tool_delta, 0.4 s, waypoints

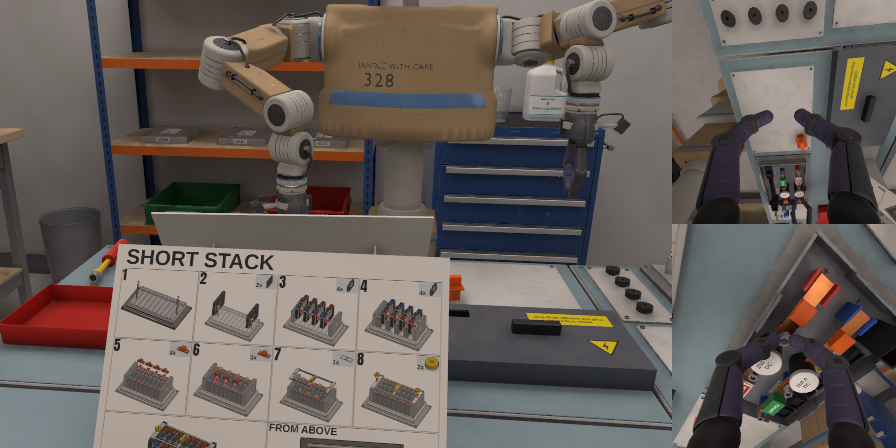R -85 475 1176, 0 100 0, -46 0 89, 8, tips 0 -12 146, 0 12 146. L 460 311 1153, 0 100 0, -13 0 -99, 24, tips 0 20 146, 0 -20 146. Base. Camera 537, 0 32 95, 100 -1 0

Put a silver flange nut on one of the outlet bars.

R500500502500500500492t500508497i500489495 L500500500500500500501t500500500i500500500 B500500500
